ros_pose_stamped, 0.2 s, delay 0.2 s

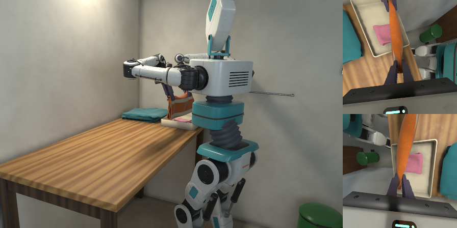R 451 -204 1009, -25 -14 -96, 94 20 -27, 14. L 410 -8 1009, -20 -30 -93, -95 -19 26, 16. Base. Camera -749 1109 1290, 70 -68 -23, -69 -72 4
right_pose: {position: {x: 0.4509, y: -0.2043, z: 1.0094}, orientation: {x: -0.620, y: -0.772, z: 0.133, w: 0.053}}
right_gripper: {position: 0.0136}
left_pose: {position: {x: 0.4103, y: -0.0085, z: 1.0089}, orientation: {x: 0.771, y: -0.609, z: 0.015, w: 0.183}}
left_gripper: {position: 0.0156}
base: {forward: 0.0000, left: 0.0000, turn_left: 0.000}

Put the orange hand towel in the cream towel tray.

right_pose: {position: {x: 0.4607, y: -0.2476, z: 1.0096}, orientation: {x: -0.591, y: -0.790, z: 0.152, w: 0.059}}
right_gripper: {position: 0.0068}
left_pose: {position: {x: 0.4067, y: -0.0544, z: 1.0088}, orientation: {x: 0.791, y: -0.578, z: 0.011, w: 0.200}}
left_gripper: {position: 0.0086}
